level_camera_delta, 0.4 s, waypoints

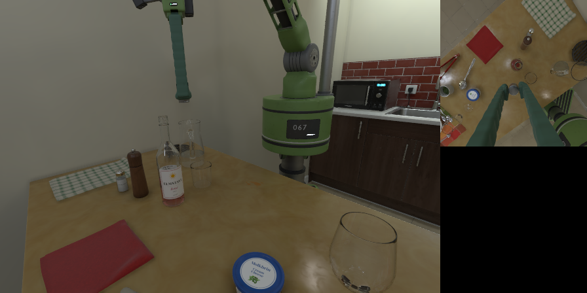R -106 41 621, 1 100 0, -14 0 99, 32. Camera 1320, -1 32 95, 100 4 0

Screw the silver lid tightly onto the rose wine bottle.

R449500525500485501496
